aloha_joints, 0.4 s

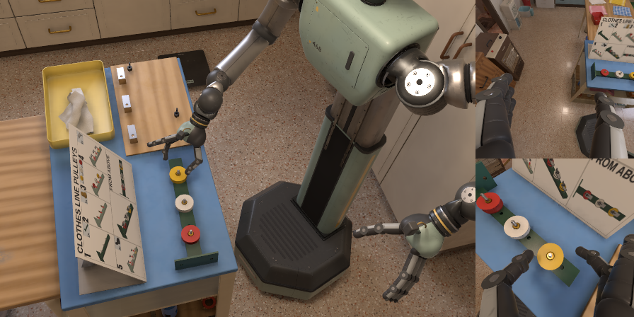R joints -12 25 -16 114 -17 -50 112, 505 -179 91, 64 18 -75, 39 -91 11, 68, tips 0 -44 145, 23 102 129, 0 42 146, -23 102 130. L joints 49 138 -61 137 -18 13 -173, 392 475 467, 72 -15 -68, -27 -96 -7, 126, tips 0 76 145, 23 -74 147, 0 -74 147, -23 -74 147. Torso joints 943. Base. Camera 912 602 1431, -36 -43 -83, -82 56 7
[0.860, 2.416, -1.063, 2.399, -0.319, 0.234, -3.011, 1.00, 0.000, 0.076, 0.145, 0.023, -0.074, 0.147, 0.000, -0.074, 0.147, -0.023, -0.074, 0.147, -0.213, 0.439, -0.277, 1.981, -0.302, -0.875, 1.954, 0.54, 0.000, -0.044, 0.145, 0.023, 0.102, 0.129, 0.000, 0.042, 0.146, -0.023, 0.102, 0.130, 0.943, 0.000, 0.000, 0.000]

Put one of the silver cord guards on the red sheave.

[0.860, 2.415, -1.067, 2.399, -0.318, 0.233, -3.014, 1.00, 0.000, 0.076, 0.145, 0.023, -0.074, 0.147, 0.000, -0.074, 0.147, -0.023, -0.074, 0.147, -0.101, 0.606, -0.309, 2.002, -0.523, -0.918, 1.819, 0.57, 0.000, -0.048, 0.145, 0.023, 0.103, 0.129, 0.000, 0.046, 0.146, -0.023, 0.102, 0.129, 0.944, 0.000, 0.000, 0.000]
